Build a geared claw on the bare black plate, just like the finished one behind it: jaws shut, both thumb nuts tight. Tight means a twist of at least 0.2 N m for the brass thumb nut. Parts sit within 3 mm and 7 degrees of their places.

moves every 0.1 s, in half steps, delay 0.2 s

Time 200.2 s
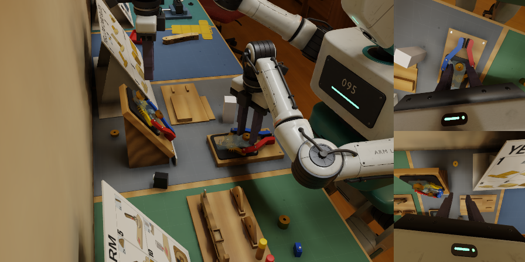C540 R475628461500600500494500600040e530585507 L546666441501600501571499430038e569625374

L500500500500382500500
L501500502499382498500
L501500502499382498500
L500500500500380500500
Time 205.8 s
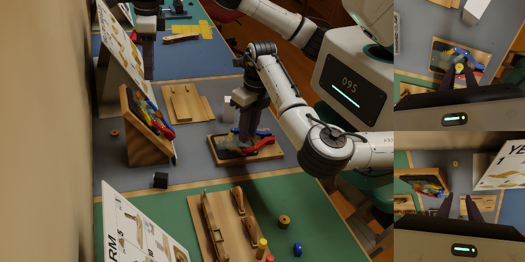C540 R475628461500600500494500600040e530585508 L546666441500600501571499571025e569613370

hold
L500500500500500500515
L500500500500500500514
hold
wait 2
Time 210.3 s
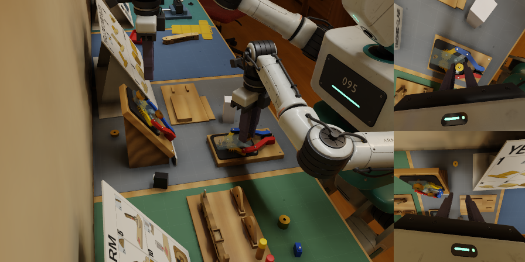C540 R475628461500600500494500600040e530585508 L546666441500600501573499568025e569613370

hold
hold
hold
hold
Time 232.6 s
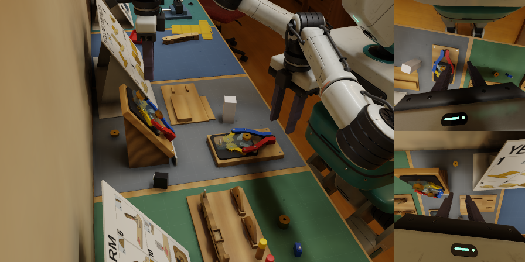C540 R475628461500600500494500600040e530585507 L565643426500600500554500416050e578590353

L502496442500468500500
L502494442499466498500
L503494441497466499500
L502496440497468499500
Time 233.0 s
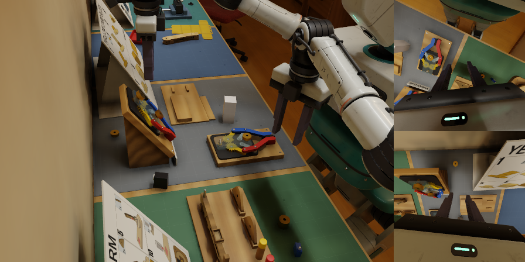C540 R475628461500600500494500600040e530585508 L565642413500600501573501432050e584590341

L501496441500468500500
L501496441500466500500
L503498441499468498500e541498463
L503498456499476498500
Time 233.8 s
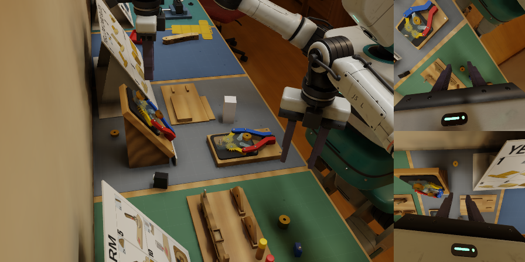C540 R475628461500600500494500600040e530585508 L566640390500600501596500471050e599591324

hold
hold
R500500504 B500500502
R501500506 L502500499500498500500 B500500504
R501500509500502500500 L504500495 B500500507
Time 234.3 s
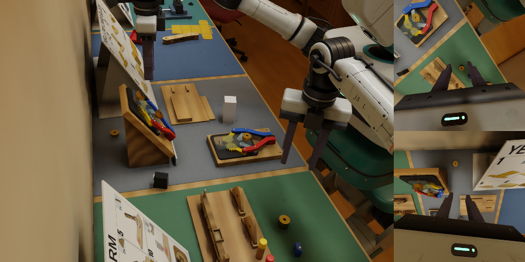C540 R475628461500600500494500600040e530585507 L566640389500600500596500471050e599591324

R502500511 L505500492500498500500 B500500511
R502500515500504500500 L506500494500498500500 B500500514
R501500521500504500500 L506500494502496499500 B500500516
R503500527500504500500 L504500495 B500500517
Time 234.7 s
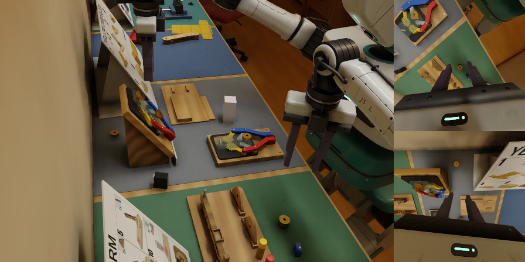C540 R475628459500600500493500600040e529585507 L568640387500600500597500475050e603591323

R504500533500506500500 L504500495500498500500 B500500519
R504500537500508500500 B500500521
R504500540500508500500 L502500496 B500500522
R503500543502506499500 L502500496500498500500 B500500522
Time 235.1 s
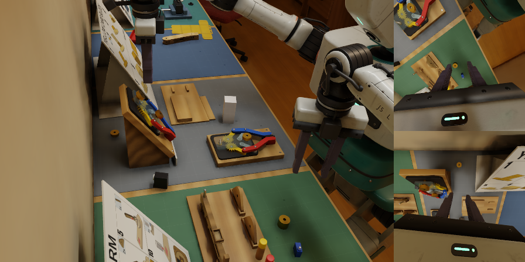C540 R475628457499600500492500600040e527585507 L572640382500600501598500482050e610592320

R505500546502508499500 B500500522
R505500546500508500500 B500500522
R504500547500508500500 B500500521
R504500545500508500500 B500500520
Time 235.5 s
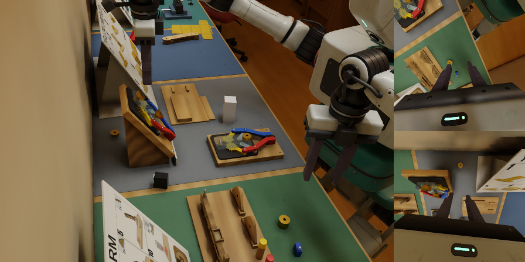C540 R475628455500600501491499600040e524586507 L577640378500600501599500490050e620592319

R506500543500508500500 L498500501 B500500518
R505500542500508500500 L498500504500502500500 B500500515
R503500538500508500500 L496500505 B500500513
R502500534500506500500 L493500504500502500500 B500500511
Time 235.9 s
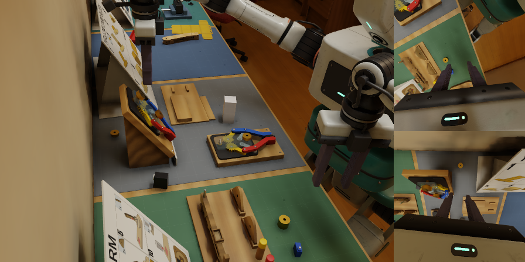C540 R475628455499600500491500600040e522588509 L581640374500600501600500496050e627592318

R504500528501504497500 L493500504499502498500 B500500508
R503500524501504497500 L493500504499504498500 B500500504
R501500521500504500500 L493500504500504500500
R502500515 L496500505
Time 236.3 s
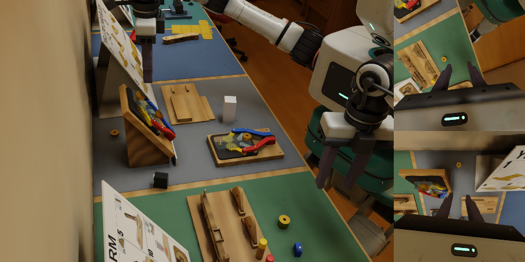C540 R475628458499600500492500600040e521590511 L582640373500600500600500498050e629591319

R501500509500502500500 L498500504
R500500504 L497500502500502500500
hold
hold
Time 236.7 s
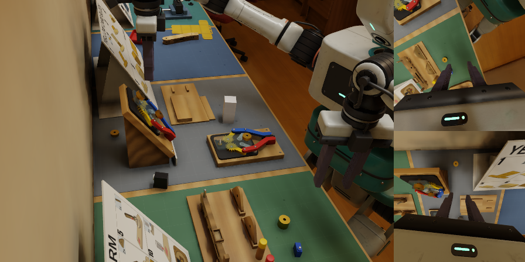C540 R475628461499600500494500600040e521591513 L581640374501600500600499496050e628591319

R490508499
R480516498
R471524495
R462528493
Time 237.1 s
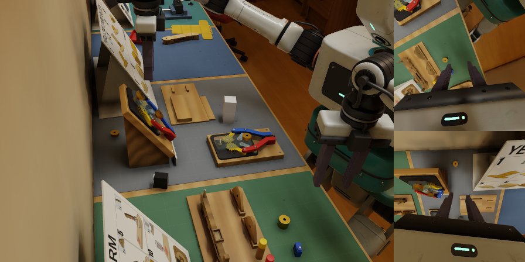C540 R475629461499600500494500600040e521591513 L581640374501600500600499495050e628591319

R458530493
R458528493
R460526492
R460526492
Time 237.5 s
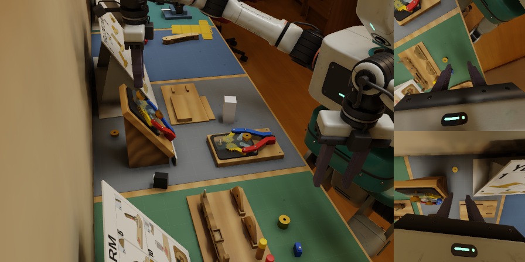C540 R467635460500600500494500600040e519592508 L581640374501600500600499495050e628591319

R456524490
R455522488
R454518486
R456516490
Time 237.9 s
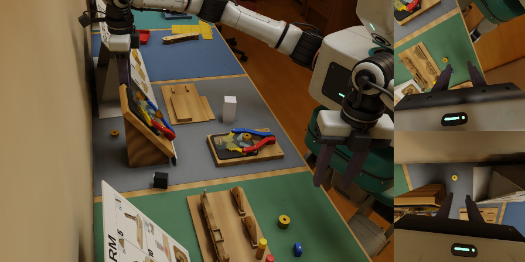C540 R458640458500600500494500600040e516593501 L581640374501600500600499495050e628591319

R464512492
R475508494
R487502499
R496500500
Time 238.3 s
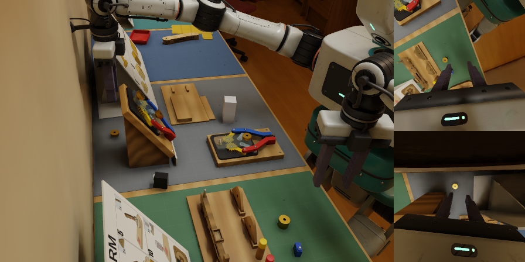C540 R449644456500600500494500600040e514595488 L581640374501600500600499495050e628591319

hold
hold
R499502498
R501504497
R501508494
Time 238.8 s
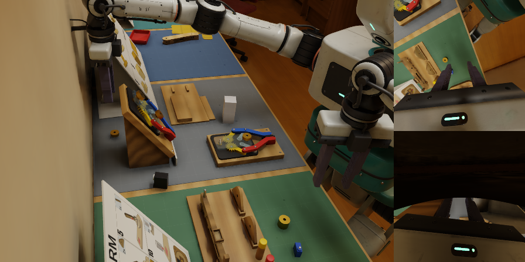C540 R447644455500600500494500600040e514595486 L581640374501600500600499495050e628591319

R501508494500502500500
R501508494
R501508494
R501510494
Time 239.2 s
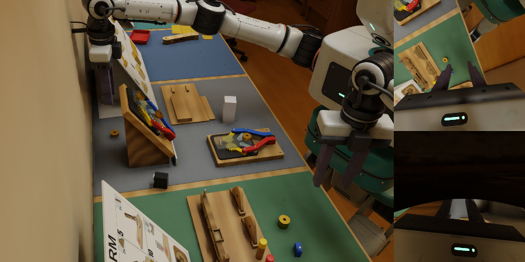C540 R447646454500600500495500600040e514595486 L581640374501600500600499495050e628591319

R500512496
R500512496
R501510494500502500500
R501510494
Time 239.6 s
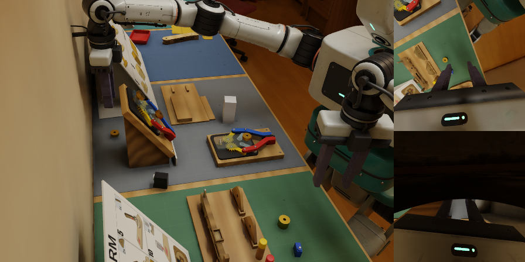C540 R447648453500600500495500600040e514596486 L581640374501600500600499495050e628591319

R501510497
R501510497
R500510496
R500512496
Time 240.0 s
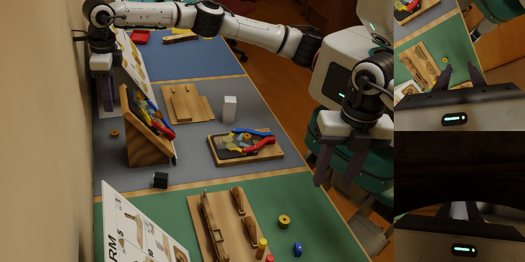C540 R448650452500600500496499600040e514597486 L581640374501600500600499495050e628591319

R500512496
R501512497
R501510497
R501510497501502497500
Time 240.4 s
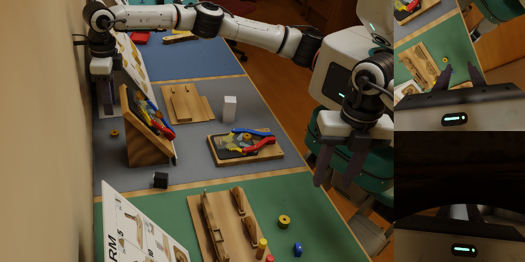C540 R447653451500600500496500600040e513598487 L581640374501600500600499495050e628591319

R501510497
R501512497500500500500
R500512500
R500512500
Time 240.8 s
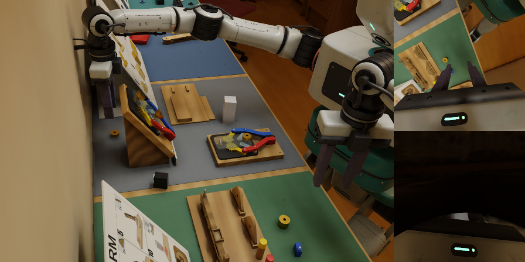C540 R448655451501600501497499600040e513600485 L581640374501600500600499495050e628591319

R499510498
R499510498
R499512498
R500512500
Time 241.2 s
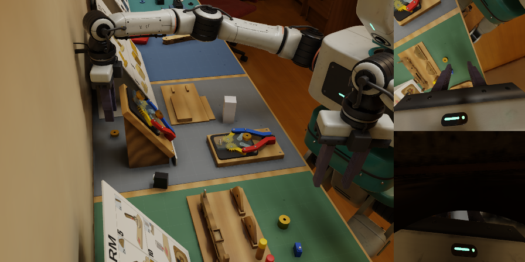C540 R448658451500600501497499600040e513601486 L581640374501600500600499495050e628591319

R500510500
R500510500
R500512500
R500512500
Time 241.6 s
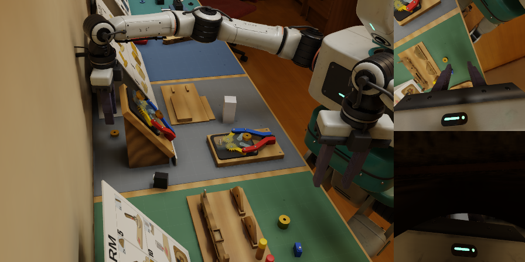C540 R448660450500600501497499600040e513602487 L581640374501600500600499495050e628591319

R500510500
R501510502
R503510501
R502510499
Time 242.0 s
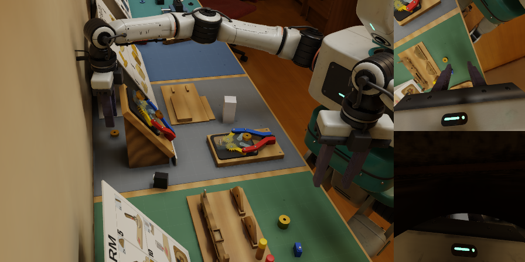C540 R448662450500600501497499600040e513603487 L581640374501600500600499495050e628591319

R499512498
R500512500
R502512499
R502512499
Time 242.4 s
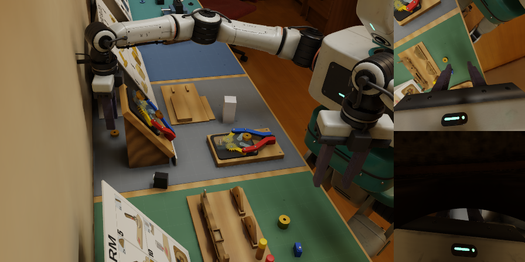C540 R448665450500600501497499600040e512604488 L581640374501600500600499495050e628591319

R500512500
R500512500
R502512499
R502510499
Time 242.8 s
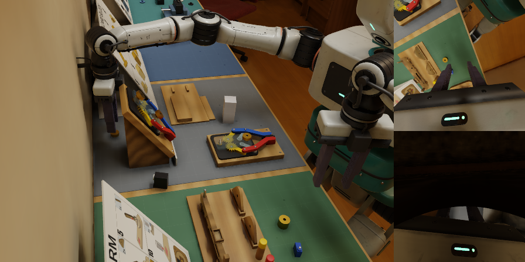C540 R448667450500600501497499600040e512605489 L581640374501600500600499495050e628591319

R501510502
R501510502
R500508500
hold
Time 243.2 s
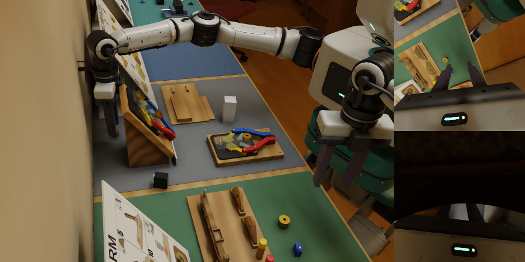C540 R448670450500600501497499600040e512606490 L581640374501600500600499495050e628591319

R502502499
hold
hold
hold
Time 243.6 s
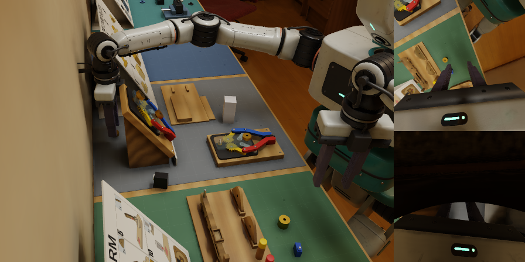C540 R448671450500600501497499600040e512606490 L581640374501600500600499495050e628591319

R500502500
R500504500
R500506500
R502508499
R502510499
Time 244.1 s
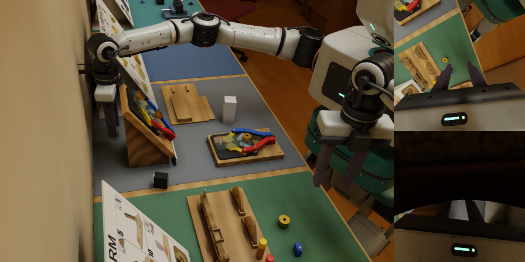C540 R448672450500600501497499600040e512607490 L581640374501600500600499495050e628591319

R500510500
R499510503
R499510503
R500508500
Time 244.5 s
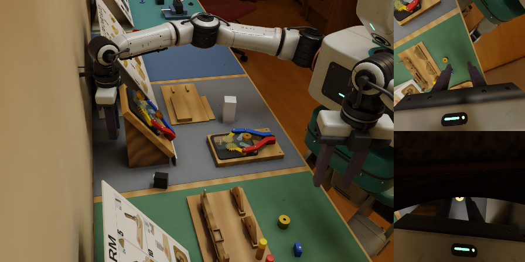C540 R449674450500600501497499600040e512608490 L581640374501600500600499495050e628591319

hold
R500502500
hold
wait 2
R500500500500500500460
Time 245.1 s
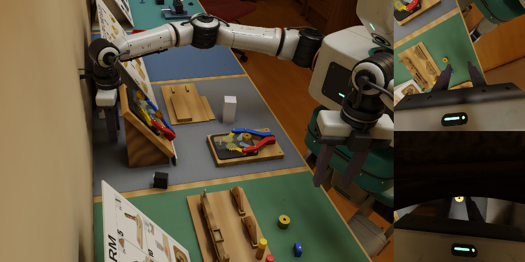C540 R449675450500600501497499600040e512608491 L581640374501600500600499495050e628591319

hold
hold
hold
hold
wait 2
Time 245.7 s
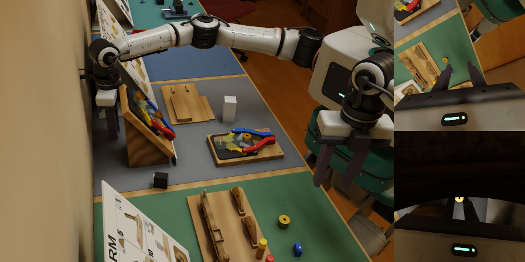C540 R449675450500600501497499600023e512608491 L581640374501600500600499495050e628591319

hold
R500494500
R497486499
R497478499
R498474501
R498470501
R499468498
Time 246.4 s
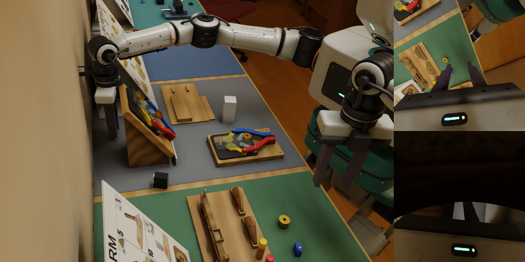C540 R448673450500600501497500600023e512607490 L581640374501600500600499495050e628591319

R499470498
R498472501
R498472501
R500472500
